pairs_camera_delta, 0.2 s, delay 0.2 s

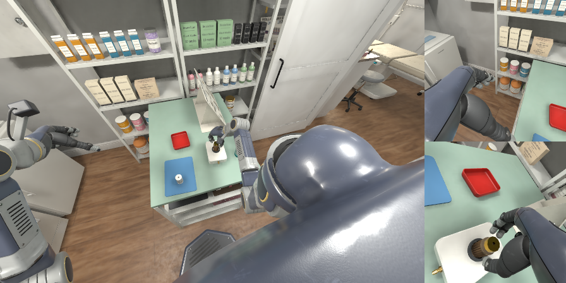R 25 8 822, 0 62 78, -75 -52 41, 42, tips 15 18 124, 24 75 125, 6 76 126, -10 40 66, -22 39 60. L -403 -5 447, 29 10 95, 84 45 -31, 96, tips 15 12 123, 21 -106 124, 4 -106 125, -13 -107 122, -28 -104 102. Base. Head -36 52. Camera 760, 0 -62 -79

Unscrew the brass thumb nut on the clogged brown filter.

R: position x=-1 y=+1 z=+0 rotation rx=+0.3 ry=+29.3 rz=+36.9 thumb thumb_x=+0 thumb_y=+0 thumb_z=+0 index index_x=+0 index_y=+1 index_z=+0 middle middle_x=+0 middle_y=+0 middle_z=+0 ring ring_x=+0 ring_y=+0 ring_z=-1 little little_x=+1 little_y=+0 little_z=-1 | L: position x=+0 y=+0 z=+0 | base forward=+0 left=+0 turn_left=+0.0 | head pan=+0.0 tilt=-0.1
